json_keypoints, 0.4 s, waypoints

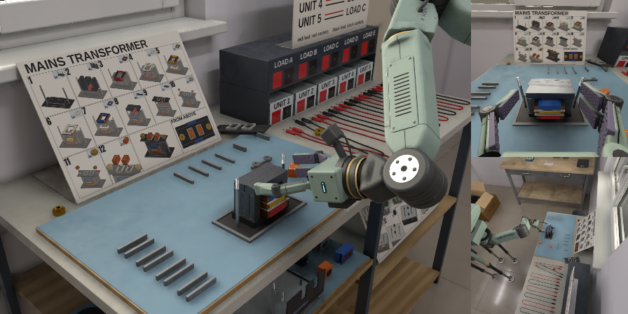R 696 293 109, 94 -13 -33, -14 -99 0, 102. Base. Camera 340 949 512, 51 -74 -44, -82 -57 0
{"arm": {"points": [583.7, 309.0, 148.8, 704.3, 354.0, 109.2, 687.5, 232.7, 109.5]}, "base": [0.0, 0.0, 0.000]}

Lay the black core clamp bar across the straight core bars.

{"arm": {"points": [589.0, 308.6, 184.6, 709.9, 353.4, 145.6, 692.8, 232.2, 145.5]}, "base": [0.7, 0.2, 0.000]}
